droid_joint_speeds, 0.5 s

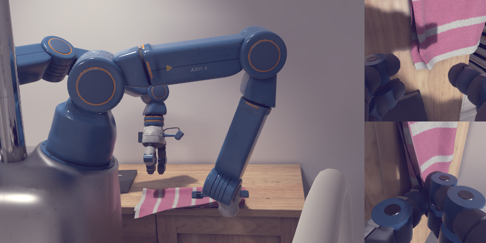R joints 74 58 2 125 -62 -65 -25, 326 -409 30, 90 0 -44, 44 0 90, 0, tips 0 -5 116, 16 9 120, -16 9 120. L joints -18 87 29 55 140 -73 -126, 443 -173 81, -31 0 -95, -95 0 31, 44, tips 0 34 116, 15 -33 117, -15 -32 117. Torso joints 250. Camera -969 -538 496, 96 19 -19, 18 -98 -5

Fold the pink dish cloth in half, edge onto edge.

[-0.04, 0.03, 0.04, -0.05, 0.03, 0.00, 0.01, 1.00, 0.000, 0.006, -0.005, 0.000, -0.006, -0.004, 0.000, -0.006, -0.004, 0.00, 0.00, 0.00, 0.00, 0.00, 0.00, 0.00, 0.62, 0.000, 0.000, 0.000, 0.000, 0.000, 0.000, 0.000, 0.000, 0.000, 0.000]
